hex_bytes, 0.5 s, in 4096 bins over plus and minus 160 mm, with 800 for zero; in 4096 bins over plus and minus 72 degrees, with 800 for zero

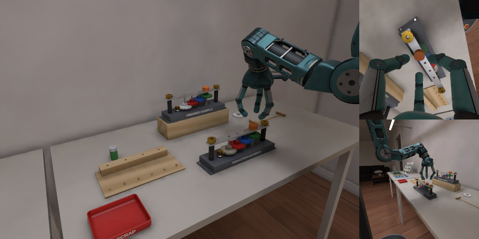R 244 307 745, 0 100 0, -49 0 -87, 44, tips 0 -31 153, 26 15 153, -26 15 153. Base. Camera 1257, -1 40 92, 100 3 0

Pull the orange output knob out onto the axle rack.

8188018CF800800800B2B800800800800800800800800800800800800
